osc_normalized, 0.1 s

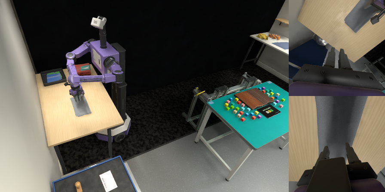R 404 157 870, 0 0 -100, -98 -20 0, 54. L 483 412 1115, 0 0 -100, -92 -39 0, 16. Base. Camera 761 1651 2219, -47 -60 -65, -83 56 8

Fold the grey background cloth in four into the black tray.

[0.000, 0.000, -0.004, 0.000, 0.000, -0.085, -0.15, 0.000, 0.000, 0.000, 0.000, 0.000, 0.000, 0.66, 0.000, 0.000, 0.000]
